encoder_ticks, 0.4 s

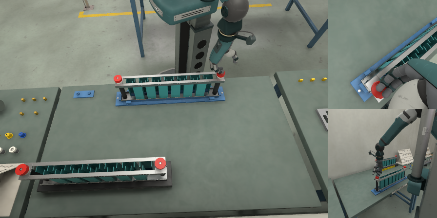R joints -93 31 106 43 102, 7 495 199, -59 10 -80, 79 -13 -60, 44, tips 15 18 124, 24 78 125, 7 76 126. Torso joints 736. Base. Camera 421 900 773, -16 -48 -86, -93 38 -4
993,2405,3256,2532,3209,44,15,18,124,24,78,125,7,76,126,736,0,0,2048

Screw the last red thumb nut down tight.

1004,2407,3256,2491,2675,43,15,18,124,24,76,126,6,76,125,736,0,0,2048
